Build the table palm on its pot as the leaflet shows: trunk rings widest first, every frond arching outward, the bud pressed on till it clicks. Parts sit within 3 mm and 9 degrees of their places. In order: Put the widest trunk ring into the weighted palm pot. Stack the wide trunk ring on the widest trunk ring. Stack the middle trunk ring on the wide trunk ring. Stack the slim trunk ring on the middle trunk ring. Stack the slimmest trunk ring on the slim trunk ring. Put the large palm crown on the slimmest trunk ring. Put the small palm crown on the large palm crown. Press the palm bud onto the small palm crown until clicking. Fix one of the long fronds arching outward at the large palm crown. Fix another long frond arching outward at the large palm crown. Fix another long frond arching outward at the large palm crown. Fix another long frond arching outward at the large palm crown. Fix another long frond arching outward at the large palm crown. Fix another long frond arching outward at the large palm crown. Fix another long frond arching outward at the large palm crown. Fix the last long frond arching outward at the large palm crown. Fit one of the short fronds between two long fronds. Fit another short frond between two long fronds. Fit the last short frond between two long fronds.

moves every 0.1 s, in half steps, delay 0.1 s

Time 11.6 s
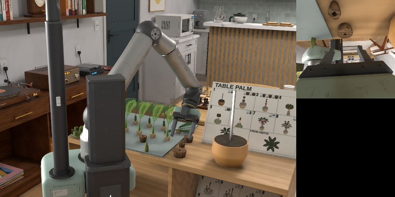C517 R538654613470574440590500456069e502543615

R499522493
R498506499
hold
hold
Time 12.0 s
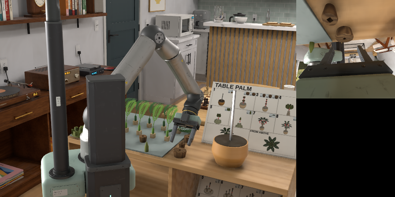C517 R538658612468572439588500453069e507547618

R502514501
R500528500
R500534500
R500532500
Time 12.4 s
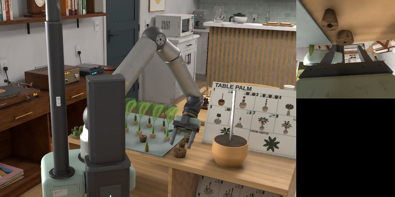C517 R538662612468572439588500453069e508549619

R499530502
R499522502
R500514500
hold
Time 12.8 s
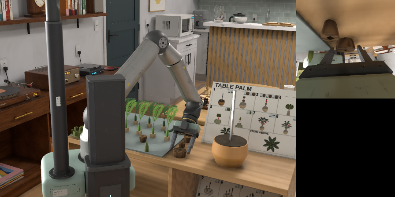C517 R538668612468572439588500453069e510552622

hold
R500500500500500500460
R500500500500500500460
R500500500500500500460
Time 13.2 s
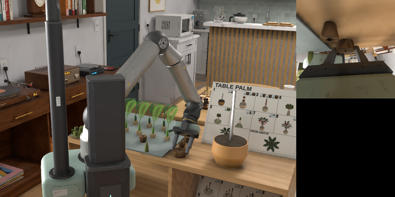C517 R538669612468572439588500453055e511553622

R500500500500500500490
R500496500500500500490
R503480499500498500490
R509460500500496500500
R526440507500488500500
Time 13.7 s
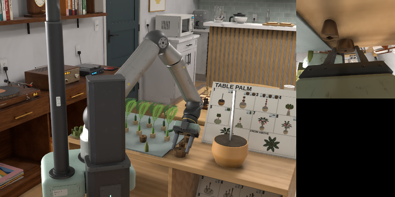C517 R538667612468572438589500454055e510552621

R544426515499478502500
R553420515499472502500
R556420515500468500500
R555422512498464499500
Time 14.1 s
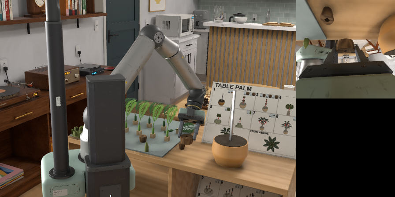C517 R547651615477572435594501467055e505546618

R554424509498464499500
R556422506500466500500
R557418504500466500500
R556414501498470499500e485480473
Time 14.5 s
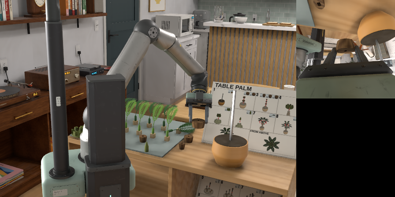C517 R559634617495572431600501494055e500541615

R556414498498476499500
R555414496500486500500
R551412494500494500500
R551414489
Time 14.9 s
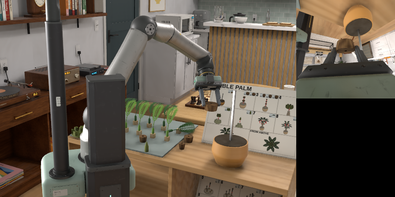C517 R571615617508572431599501512055e498538610

R551416487
R547420485
R543428485
R533446486
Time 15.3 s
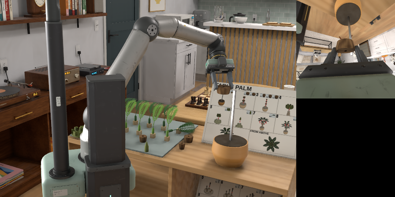C517 R582596614508572431599501512055e501539609

R524466490
R512482495
hold
hold
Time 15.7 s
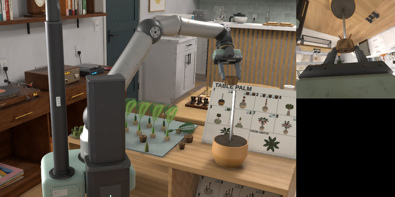C517 R588587612508572431599501512055e503540609

hold
R504502477
R505502453501498498500
R505504441
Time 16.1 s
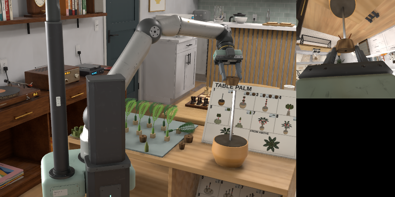C517 R588587608509572431599500513055e503540608

R504508447
R504512463
R501512482
R500514496
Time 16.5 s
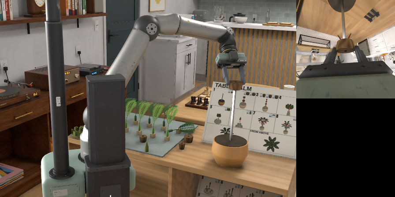C517 R589589598509572431599500513055e501537603

R500518500
R500522500
R500530500
R500552500
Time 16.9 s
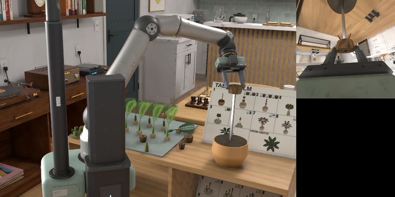C517 R589594598509572431599500513055e501537603

R500572500e515508501
R500584500
R500588500
R502588501
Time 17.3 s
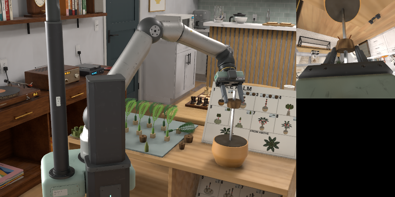C517 R589610598509572431599500513055e504539604

R500586500
R500586500
R500586500
R500578500
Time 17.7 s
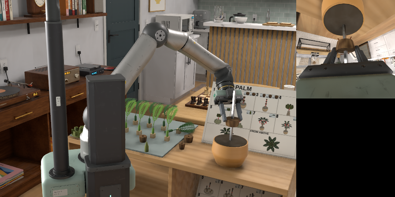C517 R589630598509572431599500513055e509543608

R500566500
R500548500
R500530500
R500512500
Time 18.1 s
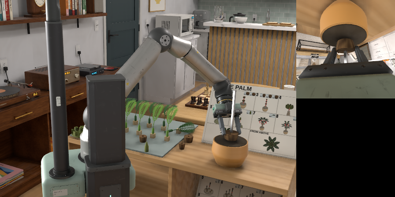C517 R589643598509572431599500513055e514549611

R500504500
hold
hold
R500500500500500500514
R500500500500500500512
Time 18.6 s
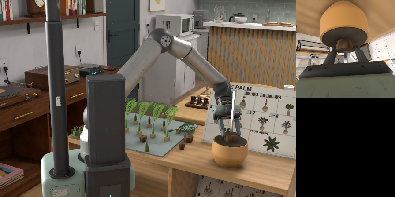C517 R589644598509572431599500513055e514549611

hold
hold
R501496503
R498484517
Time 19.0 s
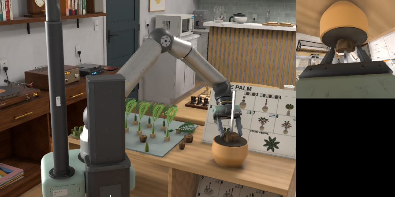C517 R589644598509572431599500513067e514549612

R490470535e490492501
R464470549500506500500
R436476550500512500500
R410488544500520500500
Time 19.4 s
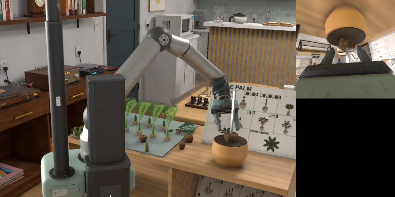C517 R585639605508572431599500511067e512547612

R394500535499530502500
R393508528499536502500
R395514525499538502500
R398516520500540500500
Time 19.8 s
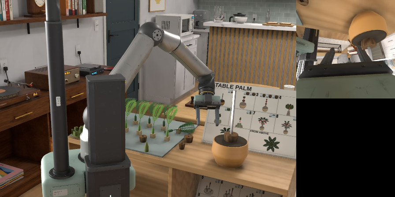C517 R564638613494572431600500491067e504543615

R404516518500540500495
R408516518499540502500
R412518520501540503500
R413518521502540501500e492492493
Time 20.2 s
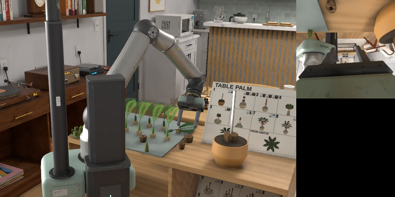C517 R542641618475572435593499463062e500541616

R414518519500540500500
R416518520500540500500
R417518523502538501500
R415518522501538503500
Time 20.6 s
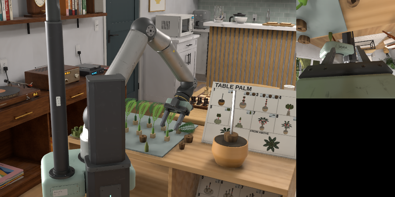C517 R523645622457572445578499437062e497539615

R415520522501540503500
R411522524500540500500
R409522525500540500500
R404522530502538501500
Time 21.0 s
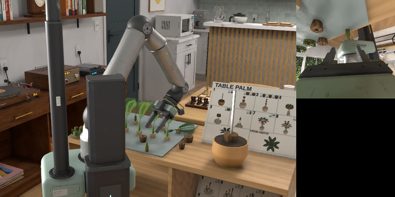C517 R504650627443572460557500418062e493537615

R401524530502538501500
R403522531500534500500
R410520531500528500500
R430514523502520501500
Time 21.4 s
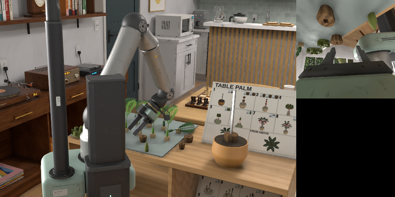C517 R482655634434571477532499405062e488535614

R453506515502514501500
R475502509
hold
hold
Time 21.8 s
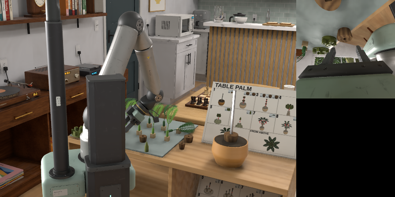C517 R471656638432571485522500402062e485534614

hold
R500514500501500498500
R500528500
R500534500
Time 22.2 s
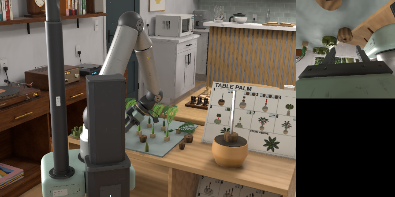C517 R471658638432572485522500402062e486534615

R501534498
R499530497
R500522500e516512509
R500512500501502498500e511506501
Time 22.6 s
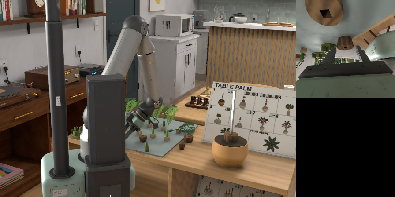C517 R471665638432572485522500402062e490539620

R500506500501502498460e504502500
R500502500500500500460
R500500500500500500460
R500500500500500500490
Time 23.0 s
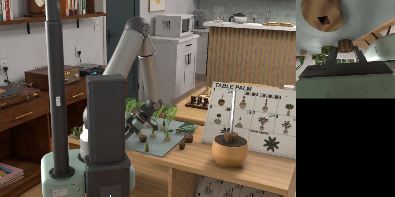C517 R471667638432572486521500402050e491540621

R500496500500500500490
R504480502500500500490
R510464503500504500500
R533450507500510500500
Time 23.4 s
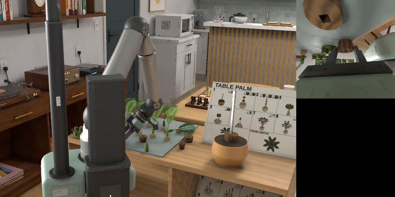C517 R471665638432572486521500402049e490538619

R557442508500518500500
R572440505500526500500
R580440503499530502500
R584442500499534502500
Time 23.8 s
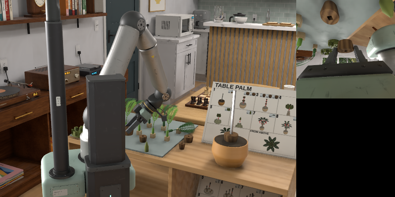C517 R482653639431573495507501400049e487533610

R586444497500536500500
R586446492500538500500
R587446491500542500500
R587446486500544500500
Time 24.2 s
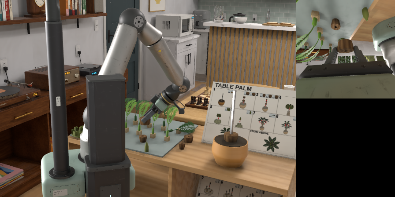C517 R501640638432572514480500402049e487530602

R587446483500544500500
R587448482500546500500
R588448477500548500500
R586448472500548500500
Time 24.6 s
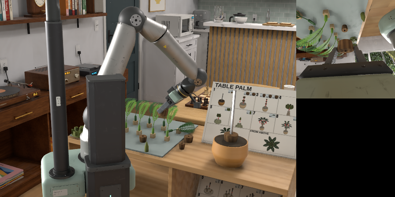C517 R521628635441572536448500415049e487529595

R585448469500548500500
R584448466500548500500
R583450461500548500500
R581450456500548500500
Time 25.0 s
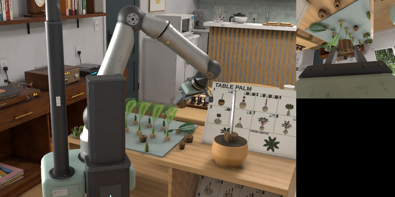C517 R540616628458573555420500440049e487528590

R580450450501546498500
R577450446501544498500
R575452443500542500500
R572454439500540500500
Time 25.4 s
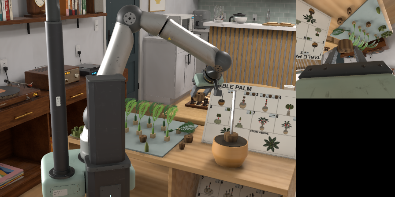C517 R558605617480572566404500471049e486527586

R569454433500538500500
R564456428500534500500
R561458426501532498500e515506481
R556462430501528498500
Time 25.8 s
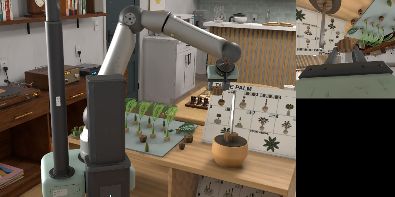C517 R573594602500573569400500500049e489528584

R551468437500522500500
R545480463500512500500
R537490486
R520496497500502500500
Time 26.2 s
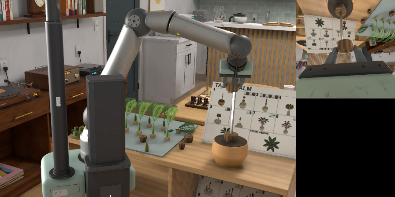C517 R585588589511572568401500516049e495530581

R506500501
hold
hold
R503500524
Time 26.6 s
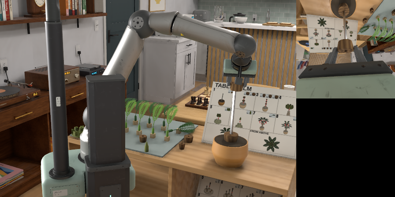C517 R587587589512572568401500517049e497531581

R506502547501500498500
R506506556
R505508549
R503510531
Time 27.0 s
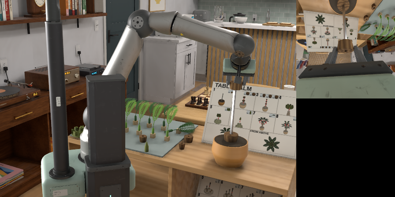C517 R588588597512572568401500517049e496531583

R502514513
R502516501
R500520500
R500528500
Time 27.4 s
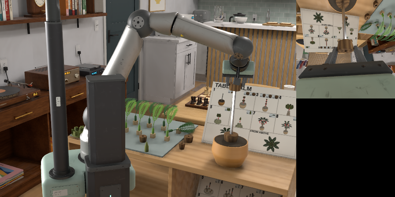C517 R589591601512572568401501517049e496531585

R500538500
R500560500
R500580500
R500588500
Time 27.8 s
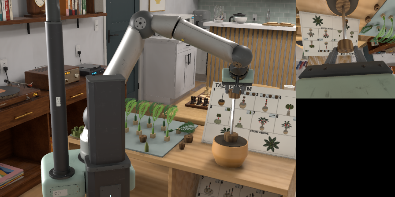C517 R589600601512572568401501517049e498532585

R500588500
R500588500
R500586500
R500580500
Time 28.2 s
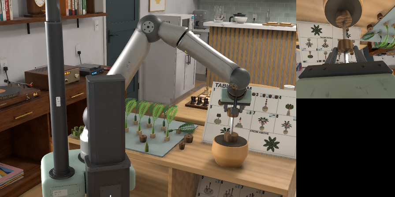C517 R589620601512572568401501517049e505536587

R500570500
R500550500
R500530500
R500514500
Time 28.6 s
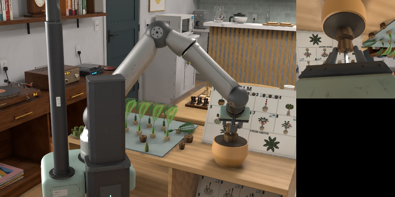C517 R589635601512572568401500517049e512541588

hold
hold
R500498500500500500514
R500498500500500500512
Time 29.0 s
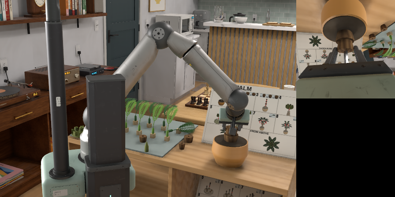C517 R589637601512572568401500517049e513541588

hold
hold
R499498497
R496488486
R491476475
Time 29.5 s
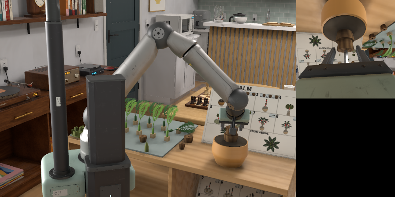C517 R589636601512572568401500517061e513541588

R474470468
R456472472497498501500
R437482491495496502500
R426496514495494502500
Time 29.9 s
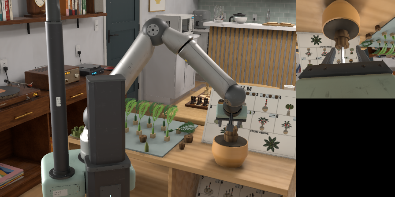C517 R583631595512573568401501517061e508537585

R431514542493492501500
R442530564490492501500
R454540580490492501500
R464542583490492501494
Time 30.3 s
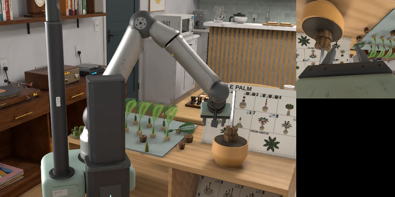C517 R569633603508576564401501512061e497531587

R471544582490492501500
R474544586490492501500
R478544586490492501500
R480546587490492501500
